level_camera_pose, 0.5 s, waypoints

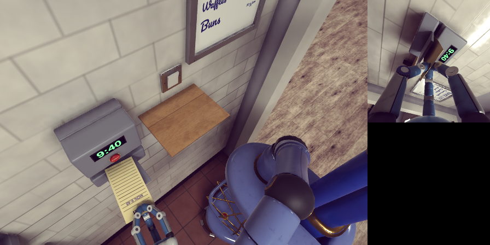R -104 589 120, -50 0 86, 0 -100 0, 0, tips 0 -7 146, 5 4 146, -6 4 145. Camera 600, 0 83 56, 100 -1 0
R474647280450500586500400500000t500500500i500500500m500500500

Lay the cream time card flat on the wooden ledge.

R508646308438500578500400500016t500519488i479487483m522487483
